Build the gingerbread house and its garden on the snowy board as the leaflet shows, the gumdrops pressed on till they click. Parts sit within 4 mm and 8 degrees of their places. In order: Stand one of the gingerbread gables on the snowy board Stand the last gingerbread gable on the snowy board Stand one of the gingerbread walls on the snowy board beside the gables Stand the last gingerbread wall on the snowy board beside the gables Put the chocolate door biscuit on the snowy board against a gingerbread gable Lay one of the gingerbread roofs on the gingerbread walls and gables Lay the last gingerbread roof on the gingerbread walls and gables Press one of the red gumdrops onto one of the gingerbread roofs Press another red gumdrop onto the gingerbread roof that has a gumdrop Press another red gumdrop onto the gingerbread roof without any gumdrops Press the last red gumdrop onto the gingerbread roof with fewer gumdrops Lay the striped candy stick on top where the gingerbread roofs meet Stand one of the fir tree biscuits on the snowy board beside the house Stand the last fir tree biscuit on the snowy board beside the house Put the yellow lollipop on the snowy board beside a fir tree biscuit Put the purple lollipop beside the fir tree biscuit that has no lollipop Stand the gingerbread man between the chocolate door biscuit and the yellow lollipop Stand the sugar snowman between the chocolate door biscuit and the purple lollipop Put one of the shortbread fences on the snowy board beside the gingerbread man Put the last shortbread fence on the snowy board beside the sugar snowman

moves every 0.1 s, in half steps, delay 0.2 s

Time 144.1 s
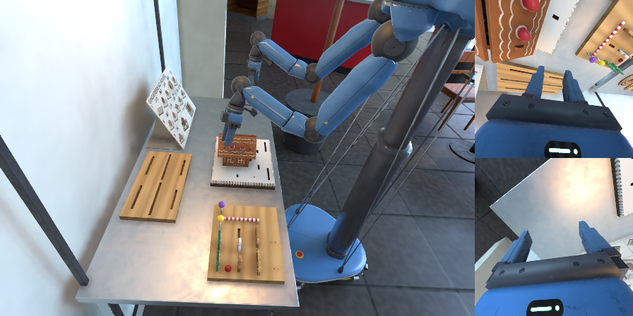C540 R531658600500600500467500405094e600625570 L499665469481593470525475407038e581634460

L506520400507510483500
L508518399512508485500
L508514399516506487500
L508510399520504490500
L509506401524502494500
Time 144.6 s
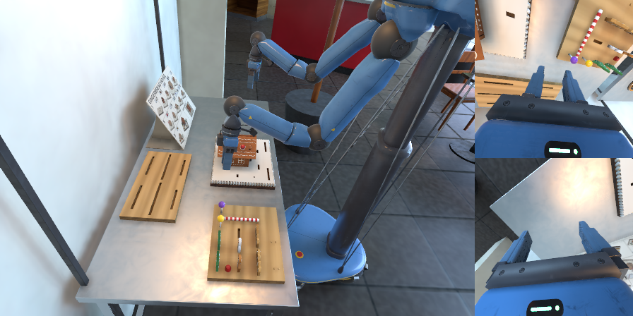C540 R531658600500600500467500405094e600625570 L501671441493597479512480403038e582635450

L510502402524500499500
L509500401522500502500
L509500401522500507500
L512500401519500510500
L514504400515500512500
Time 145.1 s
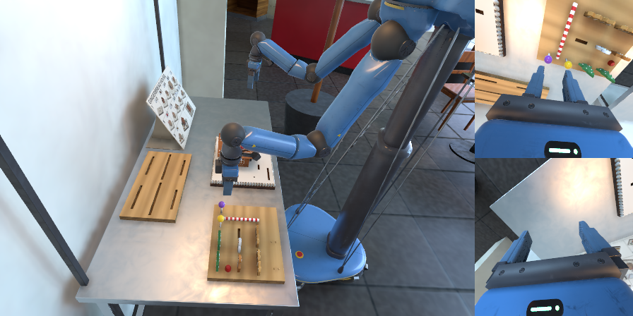C540 R531658600500600500467500405094e600625570 L503673413496600501510502400038e579634438

L511512400510502515500
L511522400507502517500
L513532403499502516500
L514544405492504515500
L512556415486504512500
